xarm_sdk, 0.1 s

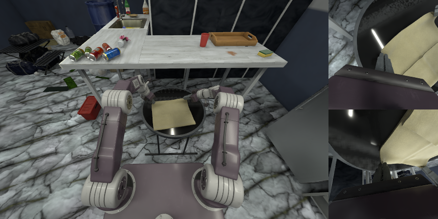R 664 -187 602, 51 53 -68, -72 69 -1, 4. L 621 75 603, 27 -27 -92, -68 -73 1, 2. Camera 20 -2 1225, 64 -1 -77, -2 -100 0
right.set_servo_cartesian([663.8, -186.6, 601.9, -179.0, 47.2, -132.9])
right.set_gripper_position(29)
left.set_servo_cartesian([620.8, 74.6, 603.4, 179.5, -22.4, -42.9])
left.set_gripper_position(18)

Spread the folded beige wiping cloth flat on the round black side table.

right.set_servo_cartesian([649.3, -189.2, 614.9, -174.6, 46.3, -120.7])
right.set_gripper_position(53)
left.set_servo_cartesian([606.1, 74.5, 618.3, 176.7, -24.8, -48.8])
left.set_gripper_position(10)
